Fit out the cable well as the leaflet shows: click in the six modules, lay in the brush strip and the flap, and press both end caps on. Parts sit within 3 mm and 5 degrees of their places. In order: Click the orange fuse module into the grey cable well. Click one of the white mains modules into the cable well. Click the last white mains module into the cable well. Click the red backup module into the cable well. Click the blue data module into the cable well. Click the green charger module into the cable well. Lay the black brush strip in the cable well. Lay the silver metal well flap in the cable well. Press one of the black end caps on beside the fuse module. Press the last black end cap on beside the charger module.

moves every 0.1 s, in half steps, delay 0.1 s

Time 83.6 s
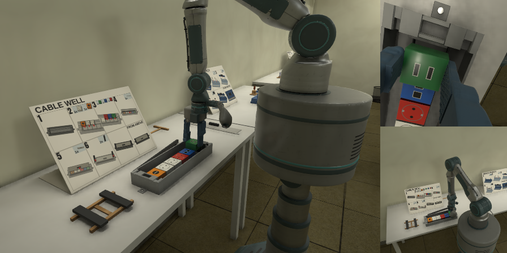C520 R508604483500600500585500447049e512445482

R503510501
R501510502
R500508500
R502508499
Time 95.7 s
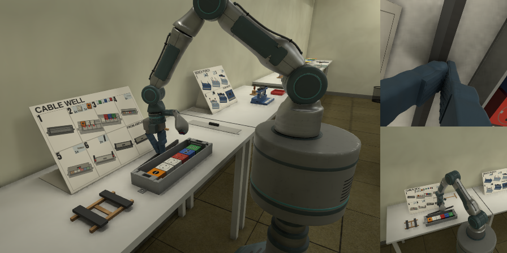C520 R470614483510599495589489457003e518472475

R502486499496500493500
R505488497495500491514
R506492498494500487500
R507494500493500486519
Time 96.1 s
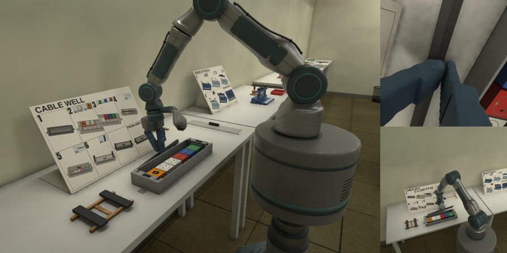C520 R471612483516598492588482457002e517473476

R504496499494500487500
R504494499496500491521
R504494499497500492500
hold
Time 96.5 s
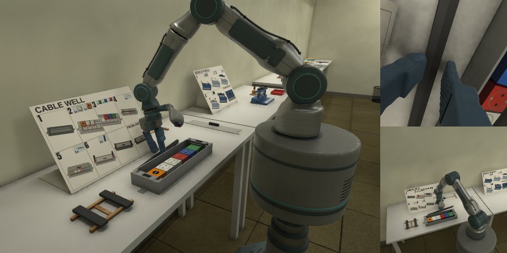C520 R471612482524596489587474458023e515476477

R503498500499500498500
hold
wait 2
R500498500
R498502501
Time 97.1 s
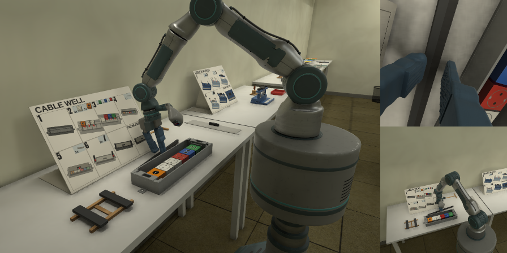C520 R471612482525596488587473458023e515476477

R498504501
R501508502
R501506502
R500506500
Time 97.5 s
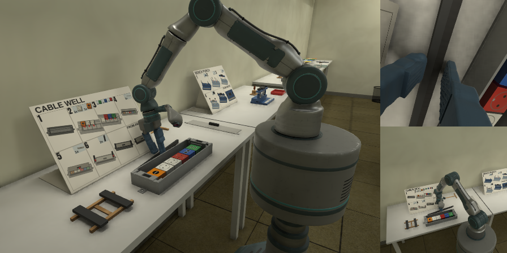C520 R471613483525596488587473458023e514477477

R500504500
hold
R503500500
R503502500
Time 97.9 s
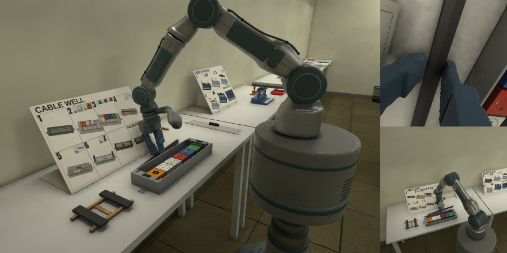C520 R470615483525596488587473458023e513478477

hold
R503500500
R504500499
hold
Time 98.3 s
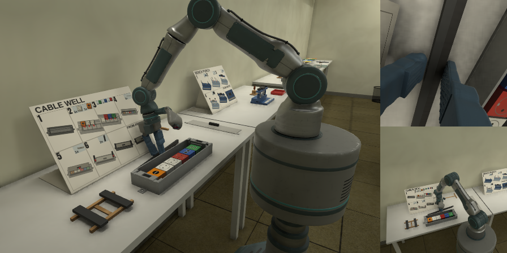C520 R470615483524596488587473458023e513479477

R503498500
hold
hold
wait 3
R504496499500500500486
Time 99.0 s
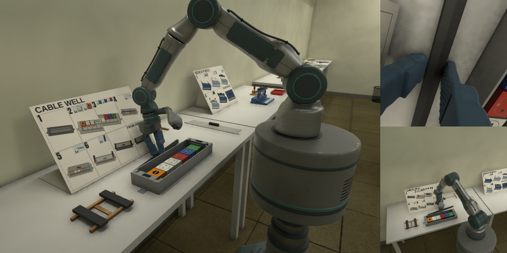C520 R470615483524596488587473458023e513479477

R503498498
hold
hold
hold
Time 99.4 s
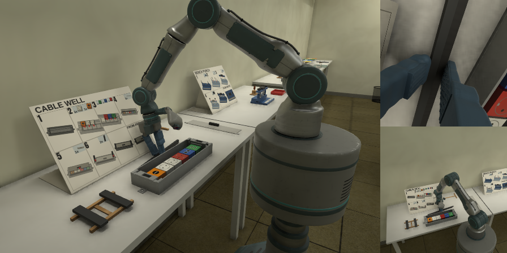C520 R470615483525596488587473458018e513479477

hold
R503494500
R503490500
R504484499
R506480498
R506478498
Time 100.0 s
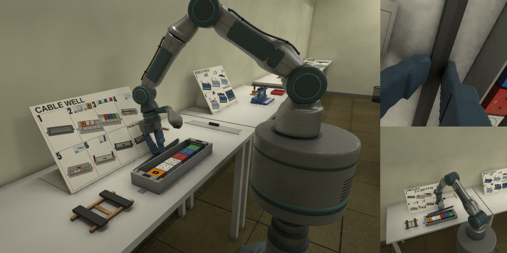C520 R471613482524596488587473458018e514477477

R506478498
R504484499
R503488500
hold
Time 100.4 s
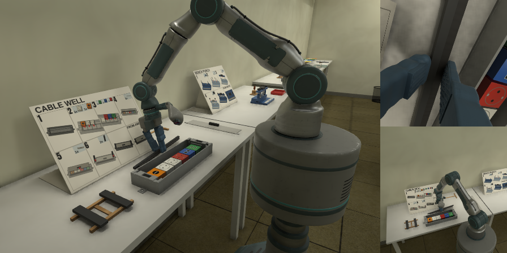C520 R471610482525596488587473458018e515475477

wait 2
R503496500
hold
Re503506500
R502496499e504510499
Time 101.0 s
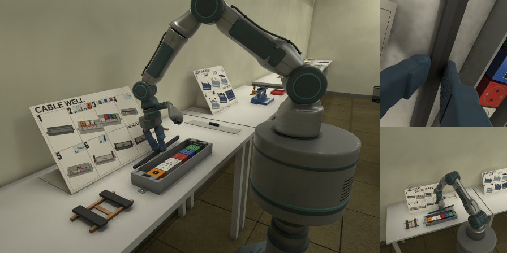C520 R471610482525596488587473458018e516475477

Re509514498
Re512514498
Re513518497
R503494500e514520499
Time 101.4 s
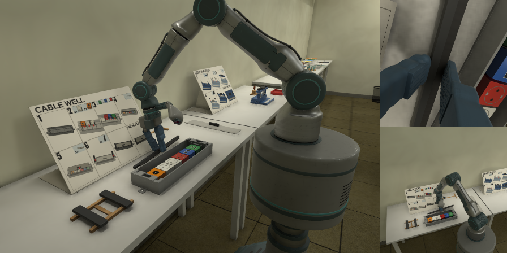C520 R471610482524596488587473458018e519477476

Re516522498
Re516524498
Re516526498
Re516526498
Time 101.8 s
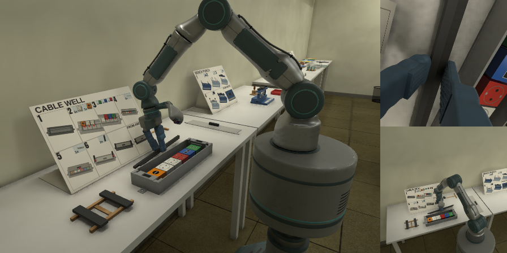C520 R471610482524596488587473458018e523481475

R503498500e516528498
Re516528498
Re513528497
Re512524498
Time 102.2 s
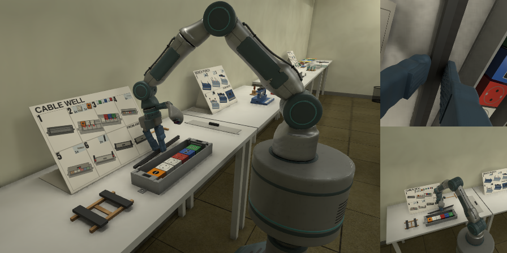C520 R471610482524596488587473458018e527486474

Re509522498
R502498499e507520499
hold
R503500500e500512500
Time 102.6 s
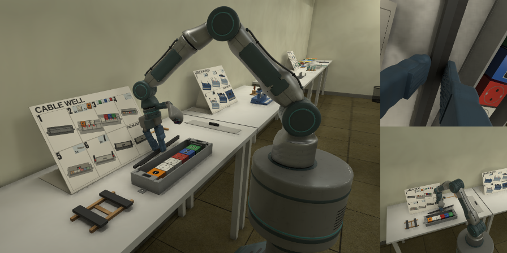C520 R471610482525596488587473458018e529489474

hold
R503500500
hold
hold
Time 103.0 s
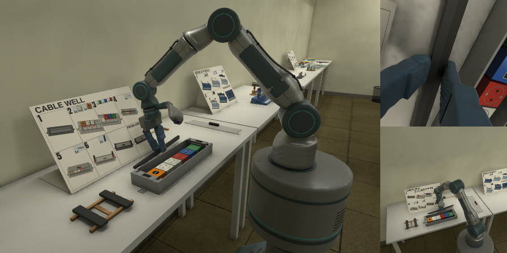C520 R471610482525596488587473458018e529489474

R503492498
R504484499
R506470498
R507460499
R508452497
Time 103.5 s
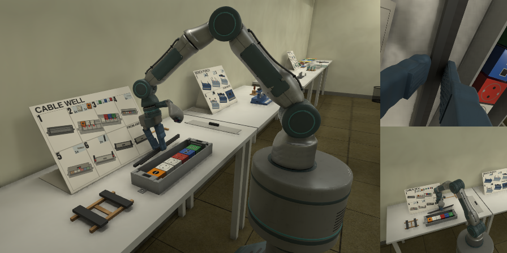C520 R472606482524596488587473458018e532487473

R508452497500502500500
R511456491499510498500
R516464485499516498500
R520474478500524500500
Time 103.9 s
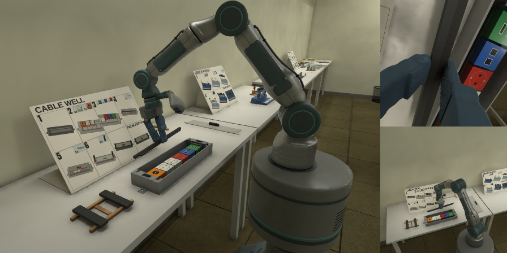C520 R473597481524596487585472454018e537483472

R524482473500530500500
R524488470500534500500
R527492470499536499500
R526494470497538500500
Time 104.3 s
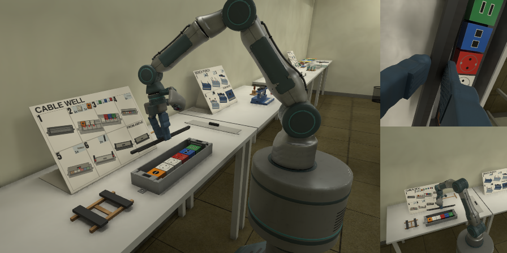C520 R478594475521596482573473437018e542479470

R526494472499536502500
R524492475500536500500
R522490478500536500500
R518492479500536500500
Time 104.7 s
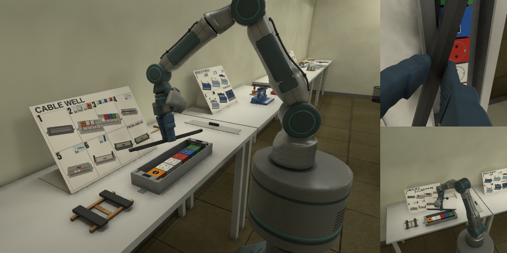C520 R482594470516596477554472420018e549475469

R515492482499536502500
R510494486498536499500
R506496493498536500500
R505498495500536500500
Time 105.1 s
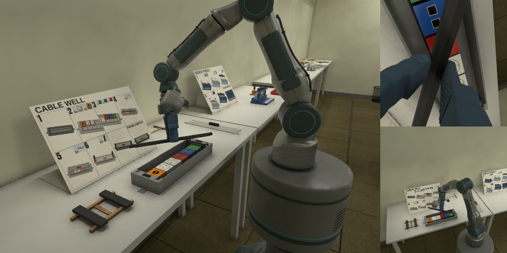C520 R485593466510596474531472409018e553473468

R504496494500536502500
R506496494500536502500
R506498496500536500500
R505498493500536500500
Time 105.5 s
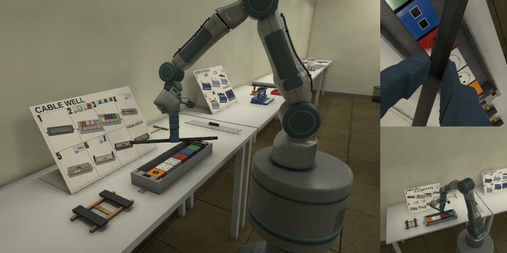C520 R485593465502596472507472404018e557471467

R505496493500536500500
R505496495501536502500
R504496494501536502500
R507498495501536502500
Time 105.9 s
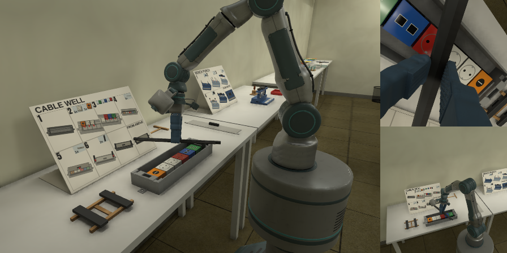C520 R486593464495596472482472406018e561470466

R506498495500536500500
R506498494500536500500
R506498494500534500500
R505498496500522500500
